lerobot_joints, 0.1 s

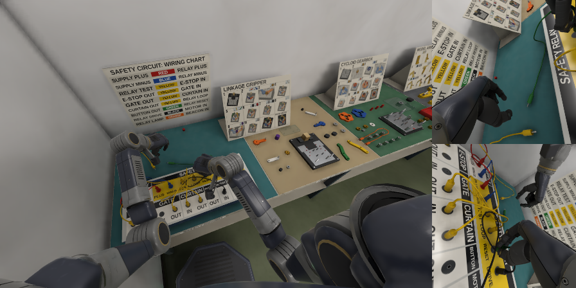R joints -7 5 -17 104 10 -68 -35, 443 -31 84, 22 -13 -97, 59 81 2, 2, tips 15 39 124, 24 53 125, 7 59 127, -10 43 56, -22 42 51. L joints -20 30 31 81 10 -76 -63, 583 157 103, 18 17 -97, -68 74 0, 13, tips 15 -27 124, 15 -66 125, 6 -44 74, -10 -40 66, -21 -39 60. Torso joints 703. Base. Head -11 52. Camera 107 -14 708, 61 -12 -78, -19 -98 0
{"right_j1.pos": -6.6, "right_j2.pos": 4.5, "right_j3.pos": -16.6, "right_j4.pos": 103.9, "right_j5.pos": 9.6, "right_j6.pos": -68.3, "right_j7.pos": -35.3, "right_grip.pos": 2, "right_thumb_x.pos": 15.3, "right_thumb_y.pos": 39.0, "right_thumb_z.pos": 124.1, "right_index_x.pos": 24.0, "right_index_y.pos": 52.9, "right_index_z.pos": 124.8, "right_middle_x.pos": 6.7, "right_middle_y.pos": 59.2, "right_middle_z.pos": 126.5, "right_ring_x.pos": -10.5, "right_ring_y.pos": 43.0, "right_ring_z.pos": 55.5, "right_little_x.pos": -22.0, "right_little_y.pos": 41.5, "right_little_z.pos": 50.5, "left_j1.pos": -20.2, "left_j2.pos": 29.6, "left_j3.pos": 30.5, "left_j4.pos": 81.1, "left_j5.pos": 9.7, "left_j6.pos": -76.1, "left_j7.pos": -63.0, "left_grip.pos": 13, "left_thumb_x.pos": 14.6, "left_thumb_y.pos": -27.3, "left_thumb_z.pos": 124.5, "left_index_x.pos": 15.2, "left_index_y.pos": -66.2, "left_index_z.pos": 125.3, "left_middle_x.pos": 6.4, "left_middle_y.pos": -43.7, "left_middle_z.pos": 74.0, "left_ring_x.pos": -9.7, "left_ring_y.pos": -40.4, "left_ring_z.pos": 66.1, "left_little_x.pos": -21.0, "left_little_y.pos": -38.7, "left_little_z.pos": 60.0, "t1.pos": 703.4, "forward.pos": 0.0, "left.pos": 0.0, "turn_left.pos": 0.0, "pan.pos": -11.0, "tilt.pos": 51.5}

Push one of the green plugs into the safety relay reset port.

{"right_j1.pos": -6.5, "right_j2.pos": 4.9, "right_j3.pos": -16.5, "right_j4.pos": 102.8, "right_j5.pos": 9.7, "right_j6.pos": -67.5, "right_j7.pos": -35.6, "right_grip.pos": 0, "right_thumb_x.pos": 15.4, "right_thumb_y.pos": 51.6, "right_thumb_z.pos": 120.1, "right_index_x.pos": 22.8, "right_index_y.pos": 49.0, "right_index_z.pos": 123.2, "right_middle_x.pos": 6.2, "right_middle_y.pos": 49.7, "right_middle_z.pos": 122.4, "right_ring_x.pos": -10.7, "right_ring_y.pos": 43.2, "right_ring_z.pos": 55.2, "right_little_x.pos": -21.6, "right_little_y.pos": 41.5, "right_little_z.pos": 50.5, "left_j1.pos": -20.2, "left_j2.pos": 29.7, "left_j3.pos": 30.5, "left_j4.pos": 81.0, "left_j5.pos": 9.7, "left_j6.pos": -76.0, "left_j7.pos": -63.0, "left_grip.pos": 13, "left_thumb_x.pos": 14.8, "left_thumb_y.pos": -27.4, "left_thumb_z.pos": 124.5, "left_index_x.pos": 15.1, "left_index_y.pos": -65.9, "left_index_z.pos": 125.3, "left_middle_x.pos": 6.3, "left_middle_y.pos": -43.7, "left_middle_z.pos": 74.0, "left_ring_x.pos": -9.8, "left_ring_y.pos": -40.4, "left_ring_z.pos": 66.1, "left_little_x.pos": -20.8, "left_little_y.pos": -38.6, "left_little_z.pos": 60.0, "t1.pos": 703.4, "forward.pos": 0.0, "left.pos": 0.0, "turn_left.pos": 0.0, "pan.pos": -10.9, "tilt.pos": 51.5}
